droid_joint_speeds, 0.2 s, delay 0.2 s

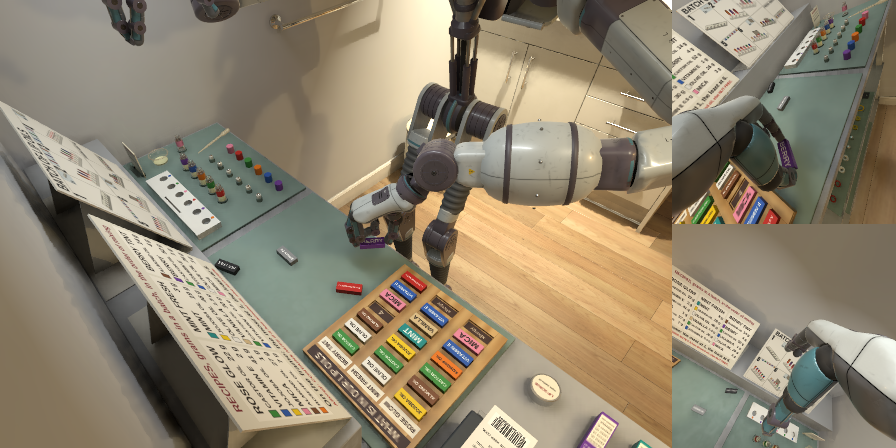R joints 90 32 -43 107 53 -113 50, 696 -121 547, 0 0 -100, 100 0 0, 119, tips 21 -13 152, 30 130 154, 6 130 155. L joints 67 65 -82 125 47 -45 29, 520 168 83, -1 -1 -100, -75 66 0, 33, tips 21 -21 153, 22 -94 154, 9 -55 79. Torso joints 545. Camera 1001 579 782, -47 -52 -71, -71 70 -4

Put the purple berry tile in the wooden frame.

[-0.01, 0.00, 0.00, 0.00, 0.00, 0.01, 0.00, 0.00, 0.000, 0.000, 0.000, 0.000, 0.000, 0.000, 0.000, 0.000, 0.000, -0.18, -0.26, 0.21, 0.00, -0.63, -1.28, 1.72, 0.84, 0.000, 0.000, 0.000, 0.000, 0.000, 0.000, 0.000, 0.000, 0.000, 0.001]
